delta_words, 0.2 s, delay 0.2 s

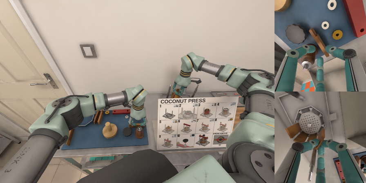R 287 477 518, 3 100 2, -72 3 -69, 4, tips 0 -12 147, 6 6 145, -7 6 145. L 5 556 340, 0 100 0, 0 0 100, 30, tips 0 23 147, 19 -11 147, -20 -11 146. Base. Head -24 41. Camera 632, 0 67 75, 100 0 0

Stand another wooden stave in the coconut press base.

R down 7 away 1 cw 1 tipright 1 close 4t500513493i496491496m504491496 L right 0 open 1t500500500i499500499m500500500 B500500500
